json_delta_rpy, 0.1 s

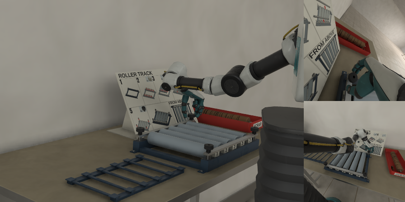R 427 -617 89, 0 0 -100, -70 -71 0, 44, tips 17 17 124, 21 76 126, 6 75 125, -10 42 58, -22 41 53. Base. Camera 220 1360 532, 19 -96 -19, -98 -20 5

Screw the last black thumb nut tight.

{"arm": {"grip": 0.51, "index": {"index_x": 0.2, "index_y": -1.1, "index_z": 0.5}, "middle": {"middle_x": -0.3, "middle_y": -2.7, "middle_z": 0.1}, "ring": {"ring_x": 0.1, "ring_y": 1.3, "ring_z": 2.6}, "little": {"little_x": -0.9, "little_y": 0.1, "little_z": -0.7}}}
